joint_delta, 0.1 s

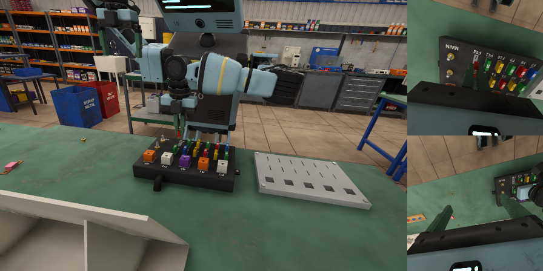R joints 19 136 43 115 -37 91 -132, 350 -254 334, 0 0 -100, 0 100 0, 110. L joints 120 8 -84 102 -88 96 -86, 409 -37 101, 0 1 -100, 0 100 1, 8. Torso joints 387. Base. Camera 969 126 371, -89 -12 -44, -17 98 6

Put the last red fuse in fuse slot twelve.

R501499500500500500500500 L492501494504491492502492 B500500500
